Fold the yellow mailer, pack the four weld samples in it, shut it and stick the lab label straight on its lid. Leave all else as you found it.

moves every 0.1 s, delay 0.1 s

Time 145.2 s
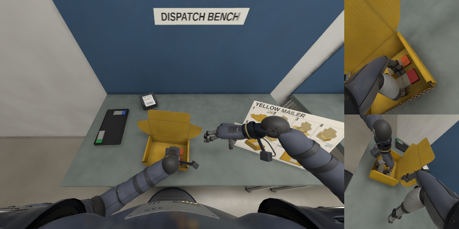C552 R554626307493600502406493533096t516488623i524604625m506606625r490540566l479539560e630590240 L505671301499599488490488401035t515480624i524429625m506431625r490458556l478459551e432632243 E500552

hold
Lm500496501
Lm501497501
hold
Lm501497500
Lm500497500
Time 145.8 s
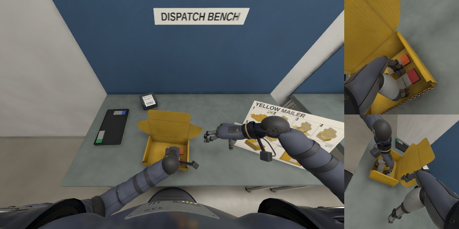C552 R554626307493600502406493533096t516488623i524604625m506606625r490540566l479539560e630590240 L505671301499599488490488401041t515483624i524426626m507426625r490458556l478459551e432632243 E500552

hold
hold
L500477500
L498455500
L490452501t500499500m500501500r500501504l501502502
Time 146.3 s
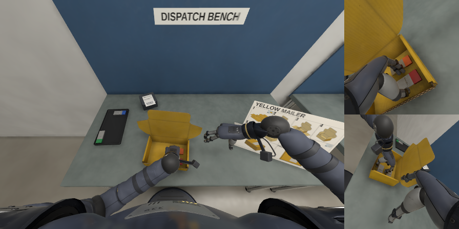C552 R554626307493600502406493533096t516488623i524604625m506606625r490540566l479539560e630590239 L504661301499599488490488401043t515483624i524426626m507424625r490458556l478459551e434632244 E500552

L479460503501499500500m500502500l501502505
L464475507501498500500t500498500r500501507l500500504e476495505
L452490511501498500500l500500503
L447496513501498500500r500500504
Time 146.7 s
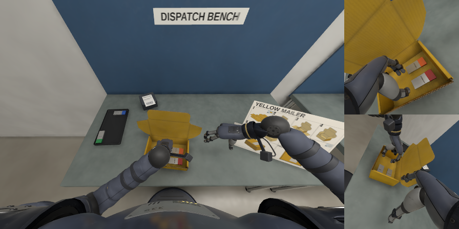C552 R554625307493600502406493533096t516488623i524604625m506606625r490540566l479539560e630590240 L490649303499599490492490401040t515481624i524426626m507426625r490460563l478460556e423630245 E500552

L447496513502498500500l500500502
L448496512502498500500r500500502l500500502
L448496512502498501500e455479491
L448497513502498501500l500500502
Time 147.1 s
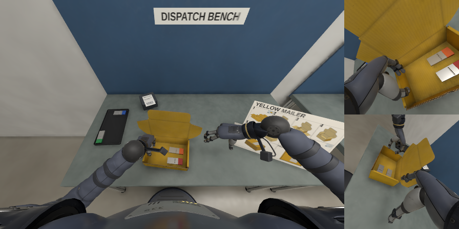C552 R554625307493600502406493533096t516488623i524604625m506606625r490540566l479539560e630590240 L466648309499600493495493400040t515481624i524426626m507426625r491460566l478460558e404622241 E500552

L449497515502497500500i500499500
L451497520
L454497527502498500500t500501500i500499500m500499500l501501501
L460497534502498500500
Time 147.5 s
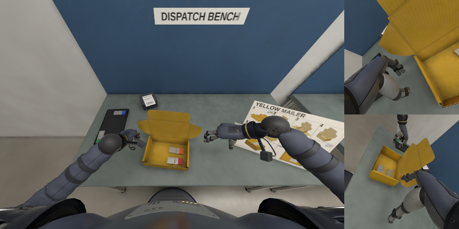C552 R554625307493600502406493533096t516488623i524604625m506606625r490540566l479539560e630590240 L445646318500600495498495400040t515481624i524425626m507426625r491460566l479461560e389612238 E500552

L466497539501498500500i500499500m500498500
L470497544501498500500t500501500
L473497547t500502500i500498500
L473497547502499500500i500499500
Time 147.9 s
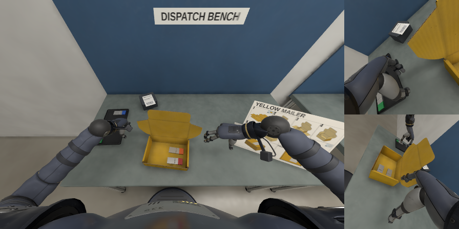C552 R554625307493600502406493533096t516488623i524604625m506606625r490540566l479539560e630590240 L431645336500600496500496400043t515482624i524424626m507424625r491460566l479461560e387608247 E500552

L473497546i500499500m500499500
L473497546502499500500
L474497546502498500500t500501500i500498500m500498500
L474497547
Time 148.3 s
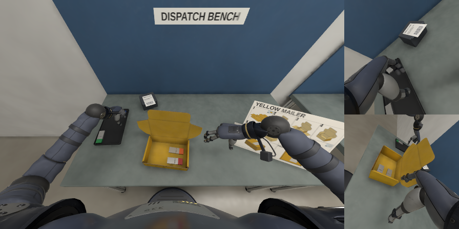C552 R554625307493600502406493533096t516488623i524604625m506606625r490540566l479539560e630590240 L418644357501600498502498400045t515483624i524423626m507423625r491460566l479461560e389606259 E500552

L474497547502499501500t500502500
L474498547
L473498546501499500500
L469498543
